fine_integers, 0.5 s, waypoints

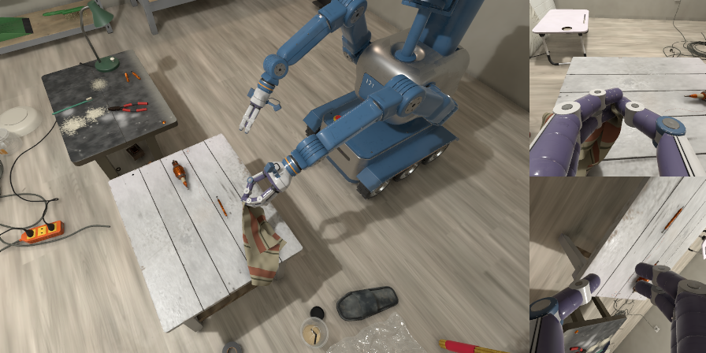R 710 -104 463, 61 16 -77, 55 63 56, 39, tips 0 -29 145, 12 28 147, -12 28 147. L 873 192 513, 88 -7 -47, -8 -100 0, 0, tips 0 5 144, 12 -3 145, -12 -7 146. Camera 1062 589 1266, -30 -48 -83, -85 52 1
70990,-10415,46350,10268,23293,5587,3947,0,-2884,14528,1152,2775,14658,-1151,2773,14658,87309,19241,51312,26495,-1116,16007,0,0,473,14414,1151,-266,14471,-1152,-743,14642

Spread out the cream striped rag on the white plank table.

71250,-9318,46300,17424,19583,8699,4004,0,-2899,14535,1151,2789,14671,-1152,2789,14671,84325,13368,59581,25855,-2266,16105,0,0,-509,13918,1151,180,14292,-1151,149,14243
